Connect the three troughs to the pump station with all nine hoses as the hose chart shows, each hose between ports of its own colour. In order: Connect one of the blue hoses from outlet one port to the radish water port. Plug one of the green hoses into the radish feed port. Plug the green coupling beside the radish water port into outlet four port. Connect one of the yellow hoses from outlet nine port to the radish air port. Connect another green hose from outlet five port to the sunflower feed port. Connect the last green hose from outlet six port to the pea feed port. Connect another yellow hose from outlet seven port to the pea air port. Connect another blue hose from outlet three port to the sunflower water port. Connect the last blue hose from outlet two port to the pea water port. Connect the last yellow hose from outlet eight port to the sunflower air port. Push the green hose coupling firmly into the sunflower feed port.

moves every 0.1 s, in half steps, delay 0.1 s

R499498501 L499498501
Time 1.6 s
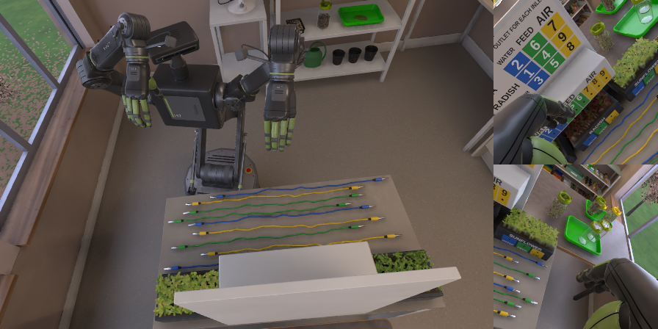C557 R420643398500600500483500401096t515488623i521606624m504606625r487607622l472604602e362637440 L509644370500600500517500599096t515512623i521394624m504394625r487393622l472396602e525644450

Lm500502500
Li498500500m500519499r500511501l500502501
Li496500500m500544485r500542494l502524507
Li495500500m502554462r502563467l506554496
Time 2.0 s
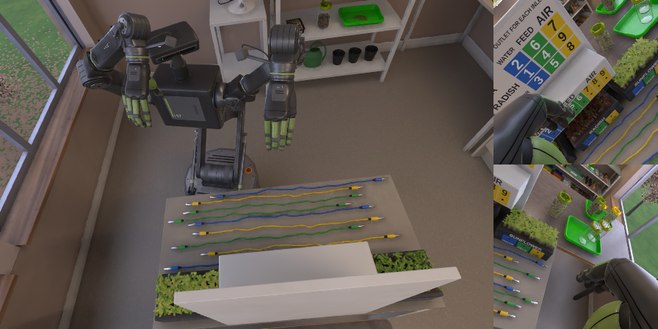C557 R420643398500600500483500401096t515488623i521606624m504606625r487607622l472604602e363637440 L509644370500600500517500599096t515512623i520394624m504408625r487402622l472398604e525644450

Lm502539457r503549448l507560468
Li498500500m502516471r502521458l505536455
Ll501510466
Lm500501494l500499485
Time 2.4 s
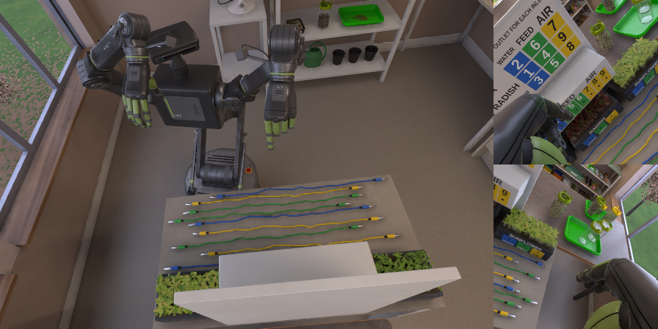C557 R420643398500600500483500401096t515488623i521606624m504606625r487607622l472604602e363637440 L509644370500600500517500599071t515512623i516395624m506456580r490461572l479462569e525644450

Lm500500495r500500498
Rm500498500 Lr500500498l500499497
Ri498500500m500481499r500489501l500498501 Lr500500498
Ri496500500m500456485r500458494l502476507 Lr500500498
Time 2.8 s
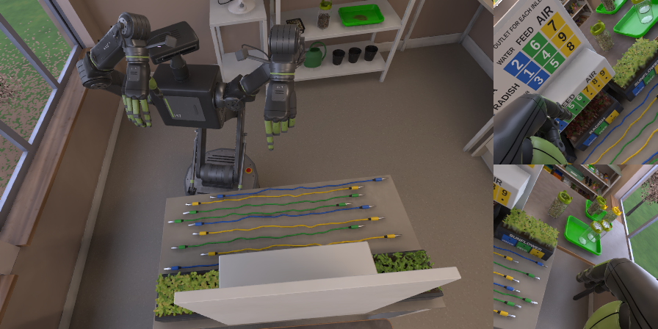C557 R420643398500600500483500401096t515488623i521606624m504604625r487606622l472604602e363637440 L509644370500600500517500599072t515512623i515394624m506456574r490461568l478461560e525644450

Ri495500500m502446462r502437467l506446496
Rm502461457r503451448l507440468 Lr500499499l501500500
Ri498500500m502484471l505464455 Lr500499499
Rl501490466
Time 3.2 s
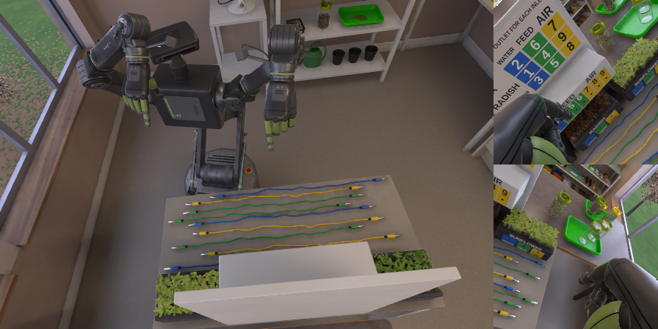C557 R420643398500600500483500401071t515488623i516604624m506545584r490540579l478540585e363637440 L509644370500600500517500599072t515512623i515394624m506456574r490460567l479461559e525644450

Rm500499494l500501485
Rm500500495r500500498
R496496501r500501496l500501497 L496494501
R496488501r500501496e500488500 L496486501e500488500
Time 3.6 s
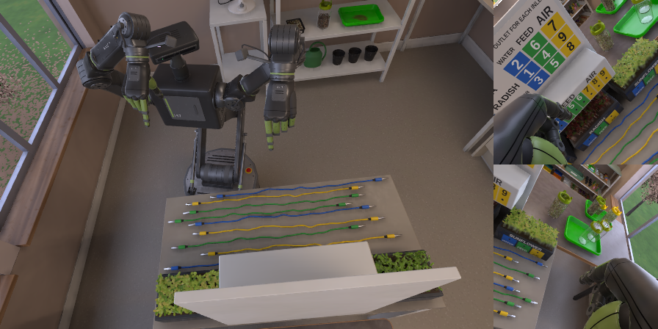C557 R420643398500600500483500401072t515488623i515606624m506543575r490539569l479539561e363637440 L509644370500600500517500599072t515512623i515394624m506456574r490460566l479461559e525644450

R497476503r500500498e501476499 L497474503e503476500
R499464501r500500499e501464499 L499462501e503466500
R499456501e506458500 L499454501e499460499
R499446501e510454504 L497446500e493454496
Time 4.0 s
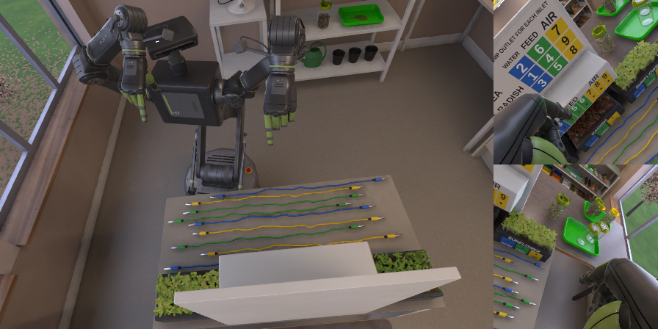C557 R420637398500600500483500401072t515488623i515606624m506544574r490540566l478539559e363632440 L509638370500600500517500599072t515512623i515394624m506456574r490460566l479461559e525639450

R497446503e510456504 L496446501e494454497
R497454503e504458502 L497454503e499458499
R499462501e501460499 L499460501e504462502
R499458501e503458500 L499458501e503460500
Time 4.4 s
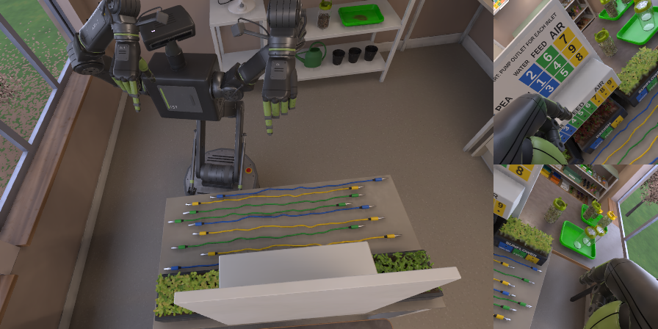C557 R420626399500600500483500401072t515488623i515606624m506544574r490540566l478539559e364623440 L509628370500600500517500598072t515512623i515394624m506456574r490460566l479461559e524629449

R497458500e501458499 L499456501e503460500
R497458503e501458499 L497456503e503460500
R497458503e501458499 L497456503e501460501
R497456503e503458500 L497456503e501458501
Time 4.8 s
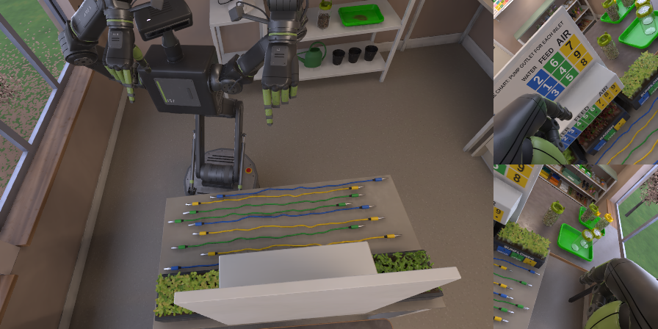C557 R420617398500600500483500401072t515488623i515606624m506544574r490540566l478539559e363614440 L509619370500600500517500599072t515512623i515394624m506456574r490460566l479461559e524620449

R497454503e504458502 L497454503e500458500
R497456503e503458500 L497456503e501460499
R497458503e503458500 L499456501e503460500
R497458503e501458499 L499458501e503460500
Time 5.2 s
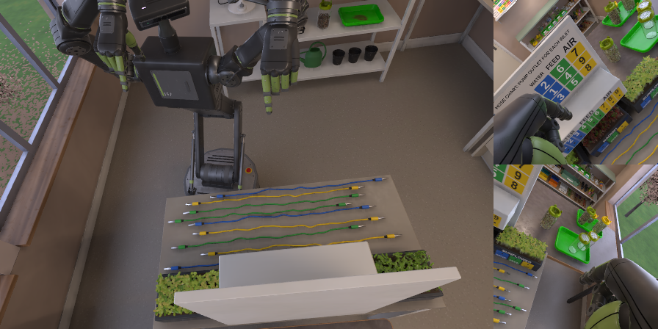C557 R420608398500600500483500401072t515488623i515606624m506544574r490540566l478539559e364604440 L509609370500600500517500599072t515512623i515394624m506456574r490460566l479461559e524610449

R497458503e503458500 L497456503e503460500
R497460503e501460499 L498460504e504462502
R498468504e497462497 L498466504e508466503
R498480504e496472496 L498478504e508476503
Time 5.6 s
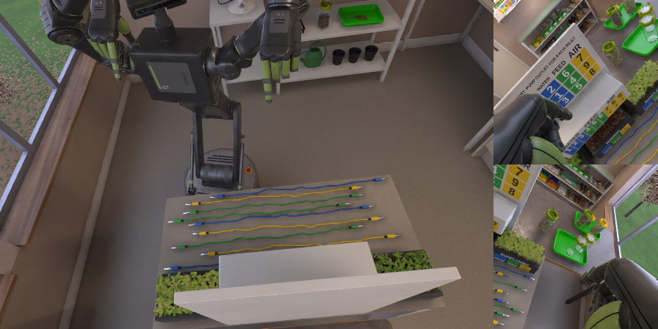C557 R420599398500600500483500401072t515488623i515606624m506544574r490540566l478539559e363595440 L509601370500600500517500599072t515512623i515394624m506456574r490460566l479461559e524602449

R498490504 L497488503
R497496503
hold
L497496506
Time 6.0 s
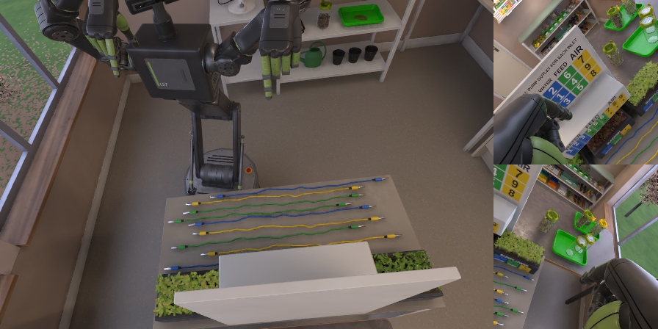C557 R420598398500600500483500401072t515488623i515606624m506544574r490540566l478539559e362592440 L509599369500600500517500599072t515512623i515394624m506456574r490460566l479461559e525598450

hold
hold
L501500504500498500500
L510506504503492503500
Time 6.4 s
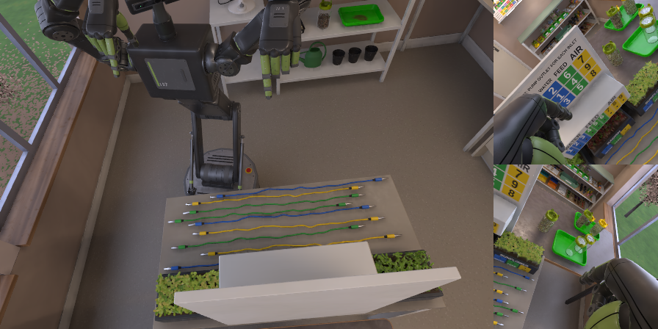C557 R420598398500600500483500401072t515488623i515606624m506544574r490540566l478539559e362592440 L509599370500600500517500599072t515512623i515394624m506456574r490460566l479461559e525598450

L520518506504486507500
L531530509505480511500
L539542512507472513500
L546554514509466516500
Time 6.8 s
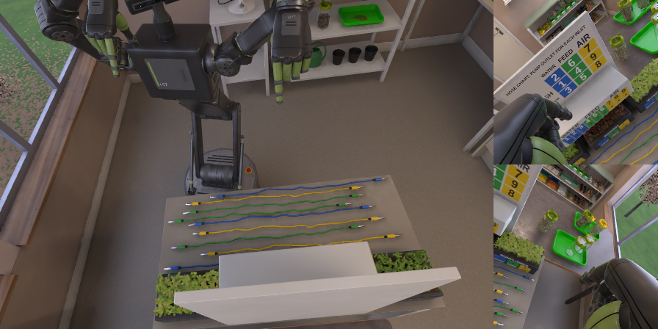C557 R420598398500600500483500401072t515488623i515606624m506544574r490540566l478539559e362592440 L514605371494600503505497600072t515512623i515394624m506456574r490460566l479461559e528601452

L549570514514462520500e538540522
L549588511516458523500e542548524
L545606510516454523500e546562522
L535622508519456523500e546574517
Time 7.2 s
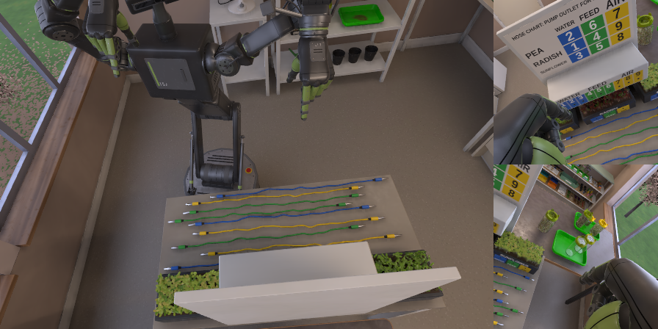C557 R420598398500600500483500401072t515488623i515606624m506544574r490540566l478539559e362592440 L524622373476597509476486596072t515512623i515394624m506456574r490460566l479461559e537610457

L524636505519460520500e542582510
L510644499518466516500e538588502
L494648494517478509500
L480648491514490500500
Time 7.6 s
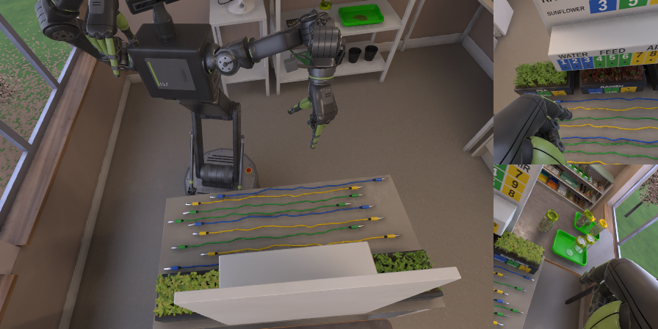C557 R420598398500600500483500401072t515488623i515606624m506544574r490540566l478539559e362592440 L528653374459591512454468583072t515512623i515394624m506456574r490460566l479461559e547628459

L469644488510504490500e515588475
L459636483506516483500e508584468
L447624482502526479500e500578462
L434612480496536476500e495572457
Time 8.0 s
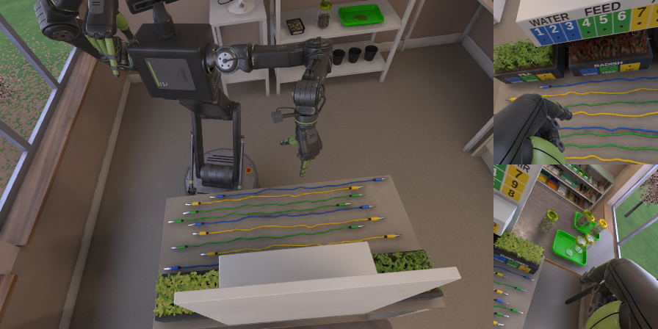C557 R420598398500600500483500401072t515488623i515606624m506544574r490540566l478539559e362592440 L522684371467592520456466583072t515512623i515394624m506456574r490460566l479461559e550647454

L421598478494542476500e488568453
L410580478489544477500e483550450
L401566480488544478500e479544449
L400552485485544478500e477542453
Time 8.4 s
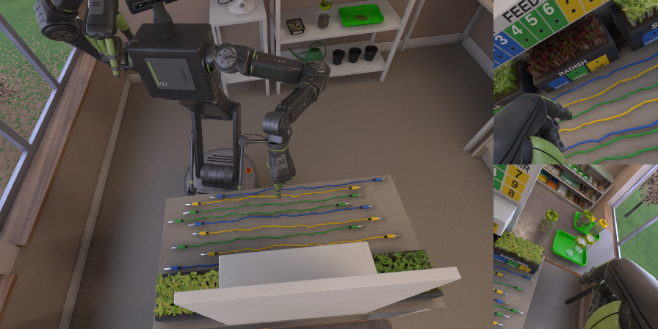C557 R420598398500600500483500401072t515488623i515606624m506544574r490540566l478539559e362592439 L505705366491597522480477595072t515512623i515394624m506456574r490460566l479461559e547661443

L400538490482544481500e474530453
L403526493482544484500e474522455
L408518496483540485500e474520458
L418510501483534488500e474518464
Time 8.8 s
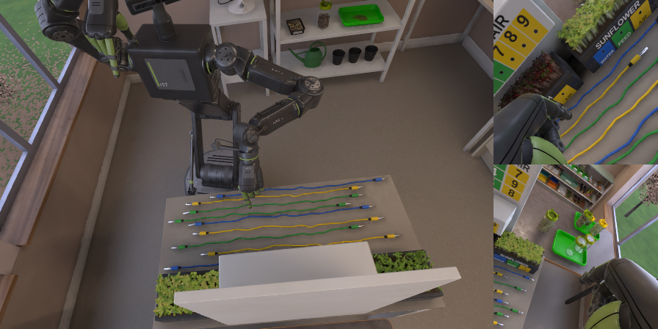C557 R420598398500600500483500401072t515488623i515606624m506544574r490540566l478539559e362592440 L484713362510599509511490599072t515512623i515394624m506456574r490460566l479461559e542669432

L429506504486530491500e481508471
L443502504487524493500e482504475
L457498505490518496500e486504483
L470498503494512497500e492504488
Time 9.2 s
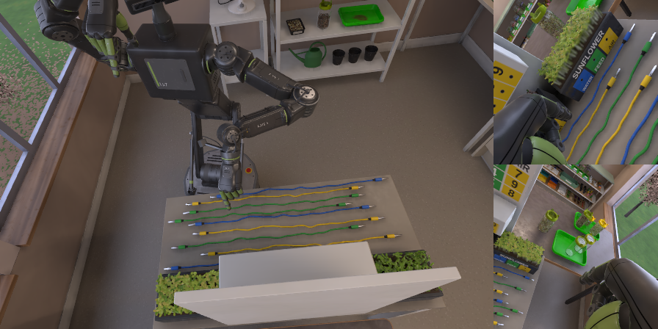C557 R420598398500600500483500401072t515488623i515606624m506544574r490540566l478539559e362592440 L470715362517598496530498595072t515512623i515394624m506456574r490460566l479461559e537671425

L486498502496506498500
L494498503
hold
hold
hold
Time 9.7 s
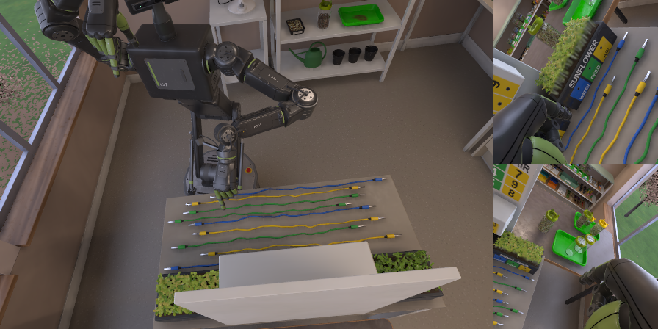C557 R420598398500600500483500401072t515488623i515606624m506544574r490540566l478539559e362592440 L467715362518598493534500594072t515512623i515394624m506456574r490460566l479461559e535672423

hold
L497496506
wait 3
B500502501
B502507503
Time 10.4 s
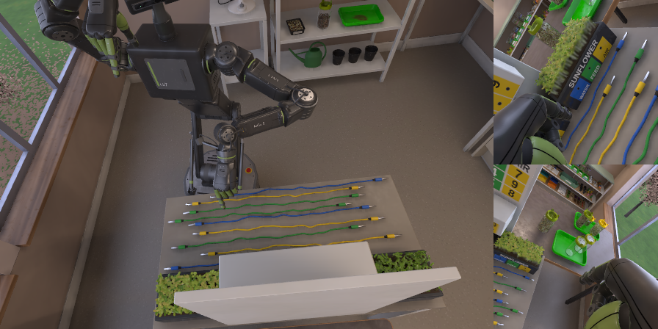C557 R420598398500600500483500401072t515488623i515606624m506544574r490540566l478539559e362592440 L467715362518598493534500594072t515512623i515394624m506456574r490460566l479461559e535672423

B505514506
L503498500 B508523510
B510531513
B512538516
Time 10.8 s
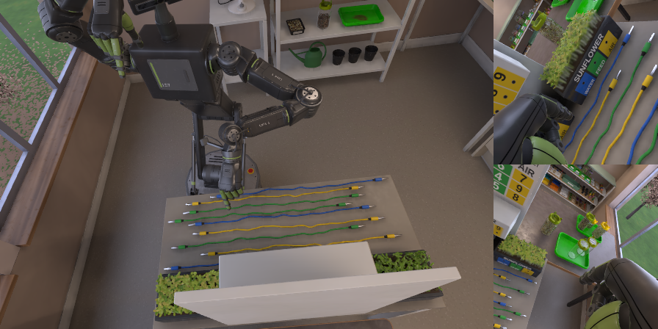C557 R426597396500600500485500401072t515488623i515606624m506544574r490540566l478539559e369592436 L474714361518598493533500595072t515512623i515394624m506456574r490460566l479461559e542672423

B514544518
B515549520
B516552522
B516555524
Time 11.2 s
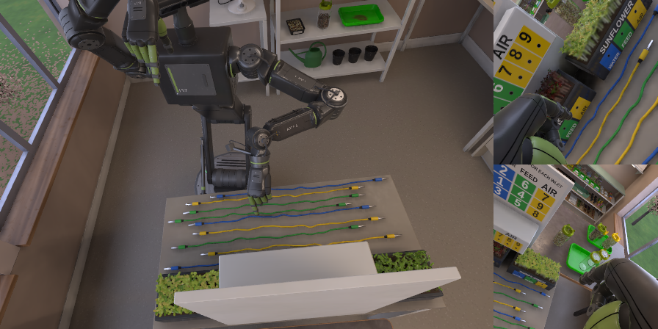C557 R449598387500600500490500400072t515488623i515606624m506544574r490540566l478539559e389592424 L499714355518598495528500596072t515512623i515394624m506456574r490460566l479461559e563672420

B517557524
B517557524
B517555523
B516552522
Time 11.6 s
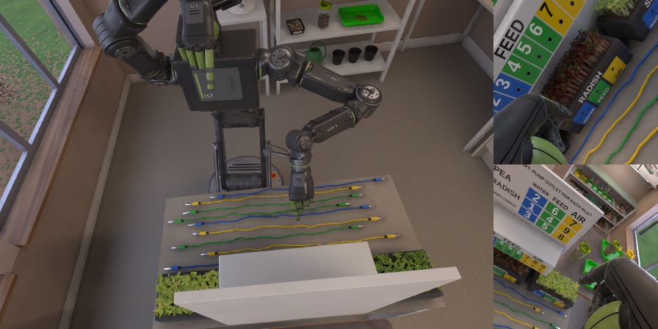C557 R480598378500600500497500400072t515488623i515606624m506544574r490540566l478539559e417592411 L532714350518598496520500598072t515512623i515394624m506456574r490460566l479461559e590672420

B515549521
B514545519
B513539517
B510532514
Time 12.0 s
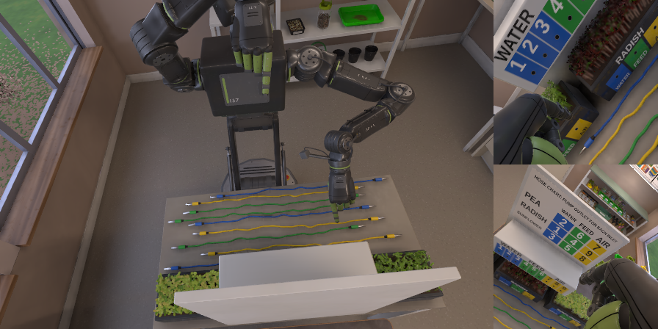C557 R507598372500600500504500400072t515488623i515606624m506544574r490540566l478539559e441592401 L560714347519598497514500599072t515512623i515394624m506456574r490460566l479461559e614672420

B508525510
B505517507
L494496503 B503508504
hold
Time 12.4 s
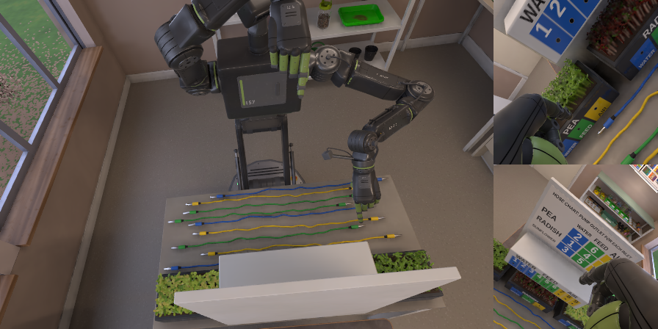C557 R522598369500600500507500400072t515488623i515606624m506544574r490540566l478539559e454592396 L576715346518598498511500599072t515512623i515394624m506456574r490460566l479461559e627672421

hold
hold
hold
hold
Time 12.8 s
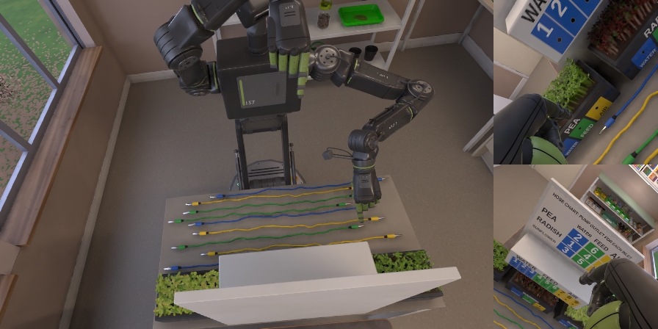C557 R521597369500600500507500400072t515488623i515606624m506544574r490540566l478539559e455592396 L575714346519598498511500599072t515512623i515394624m506456574r490460566l479461559e628672421

hold
hold
hold
hold
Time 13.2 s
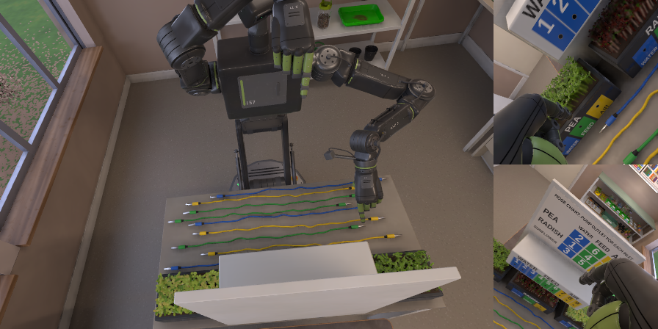C557 R522598369500600500507500400072t515488623i515606624m506544574r490540566l478539559e456592396 L577715346519598498511500599072t515512623i515394624m506456574r490460566l479461559e628672422

R493502501t500501500i500499500 Lt500499500i500501500
R479516498499498501500t500505501i500496501e469500496 L499500499t500495501i500504501
R458534493499494501500t500506501i500494501e435498495 L500504497t500494501i500506501
R435550487499492501500t500507502i500492502e407500498 L497506494500498500500t500493502i500508502
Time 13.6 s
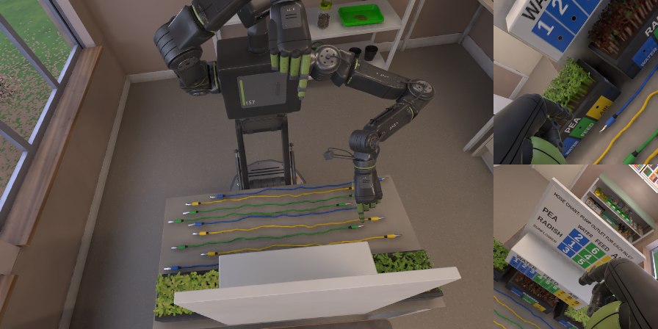C557 R520599369499600499508499400069t515490623i515603624m506544574r490540566l478539559e453592395 L576715346519598498511500599069t515510623i515396624m506456574r490460566l479461559e628672422

R421562484500490503500t500503501i500497501e397504507 L496506493t500497501i500503501
R417568482500490503500t500501500e398512506 L496508493t500499500
R420568482500490503500e405530493 L499508493500498500500
R421568484498490504500 L500508492
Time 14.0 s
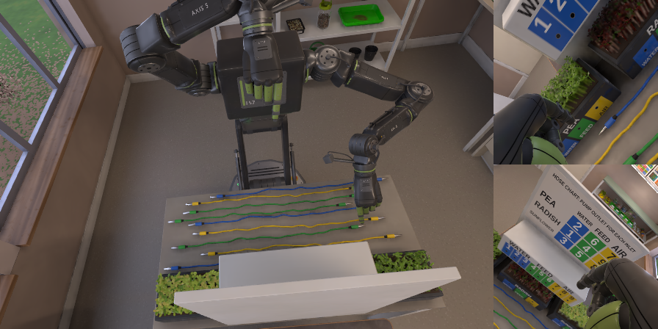C557 R505613365497600499515499401060t515495625i515598626m506544574r490540566l478539559e431593396 L576717344519598498510500600060t515505625i515402626m506456574r490460566l479461559e627673420

R421570481498492504500 L499512490500498500500
R421570481498492504500 L497512489500498500500
R420570482500490506500 L497512489
R418568481500490506500 L497514489499498499500
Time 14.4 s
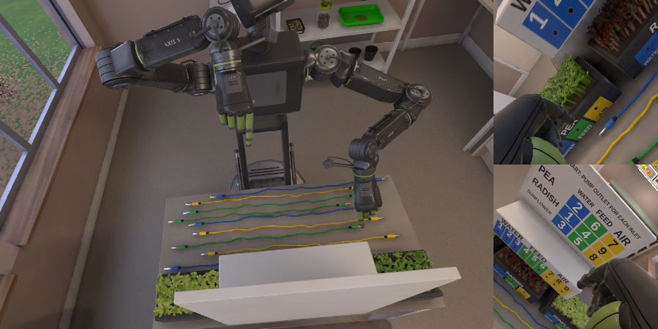C557 R488628360495600497521498402061t515495624i515598626m506544574r490540566l478539559e412603393 L576720342518598499508500600061t515505624i515402626m506456574r490460566l479461559e626675419

R420568482500492503500e423560515 L497516489499496499500
R421570481500492503500e427566517 L497516489500496500500
R421572481498492504500e432574518 L499516490
R423572480498492504500e436572525 L499518487500498500500
